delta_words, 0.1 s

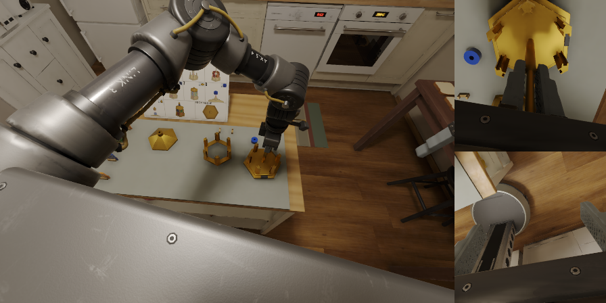R 455 319 177, 0 100 0, 97 0 -26, 110. L 149 573 360, 0 100 0, -29 0 -96, 13. Base. Head 15 59. Camera 717, 0 86 51, 100 0 0

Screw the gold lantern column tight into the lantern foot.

R right 0 L left 1 up 1 cw 27 close 13 B500500500 E499500
